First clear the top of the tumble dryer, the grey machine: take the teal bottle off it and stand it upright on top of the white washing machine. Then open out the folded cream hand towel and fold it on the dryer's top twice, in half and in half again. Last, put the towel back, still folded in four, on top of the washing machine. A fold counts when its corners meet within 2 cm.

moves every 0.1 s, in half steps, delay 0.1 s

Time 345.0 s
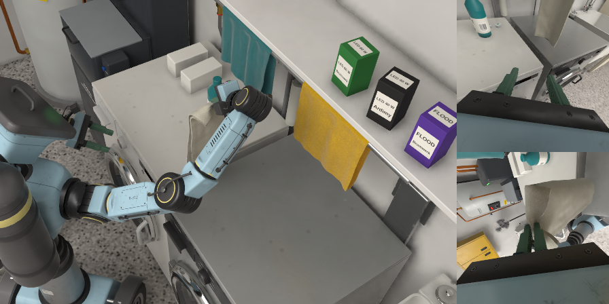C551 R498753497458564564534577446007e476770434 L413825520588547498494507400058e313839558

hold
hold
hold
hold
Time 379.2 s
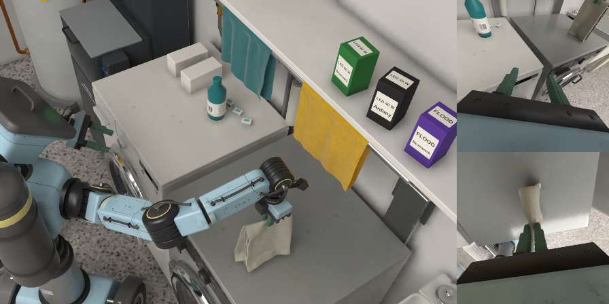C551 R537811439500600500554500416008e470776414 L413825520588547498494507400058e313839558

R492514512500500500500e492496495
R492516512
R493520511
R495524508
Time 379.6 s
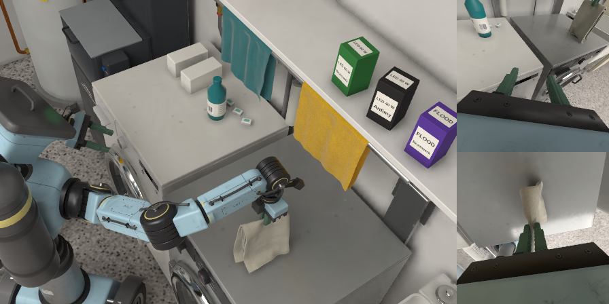C551 R535815442500600500554500416008e469775413 L413825520588547498494507400058e313839558

R496524506
R496522506
R496520506
R498512505
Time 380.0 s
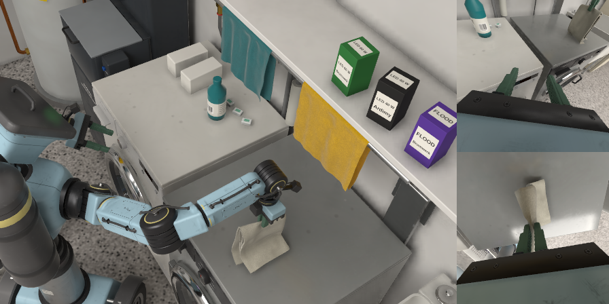C551 R534820443500600500554500416008e468777411 L413825520588547498494507400058e313839558

R498504501
hold
R500500500
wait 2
R495510508499500498500
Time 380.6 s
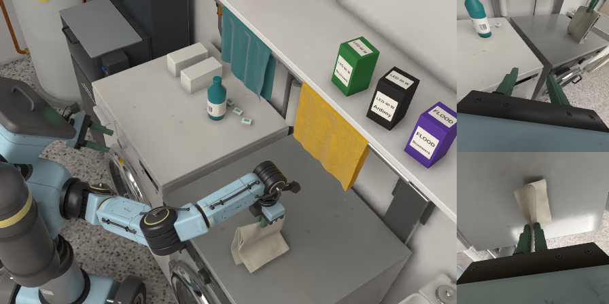C551 R534821444500600500554500416008e468778411 L413825520588547498494507400058e313839558

R486524520497500499500
R478538532495500498500
R473548542495500498500
R470554545494500496500
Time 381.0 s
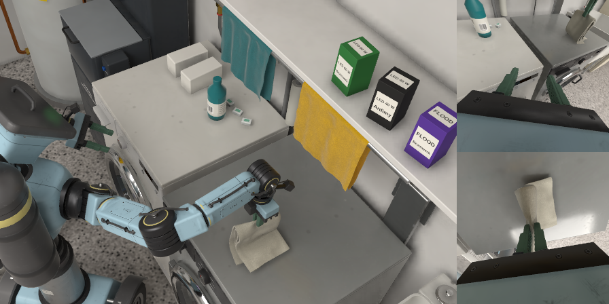C551 R531827449502600497554497416008e468778410 L413825520588547498494507400058e313839558

R469556548494500496500
R469556548494500496500
R469556548494500496500
R469556548494500496500e511496519
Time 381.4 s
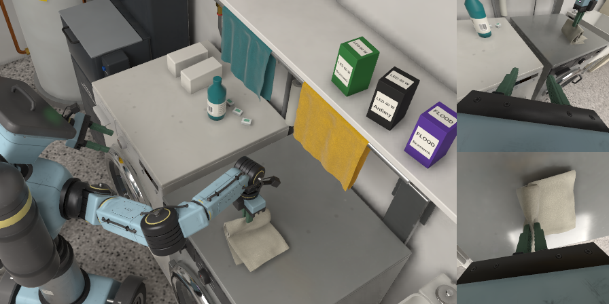C551 R524839459505600492554491416008e468778411 L413825520588547498494507400058e313839558

R470554545494500496500
R473546542
R475534537499500498500
R480524531
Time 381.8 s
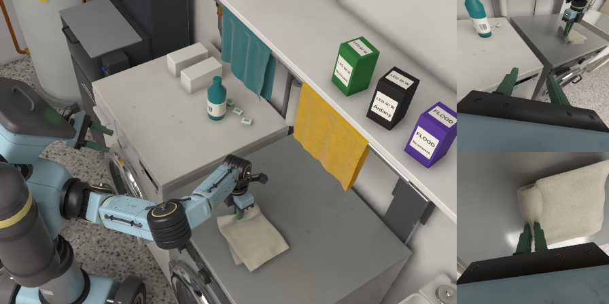C551 R519849468507599489554487417008e472778415 L413825520588547498494507400058e313839558

R485516523
R492510514
hold
R498500501498500501500
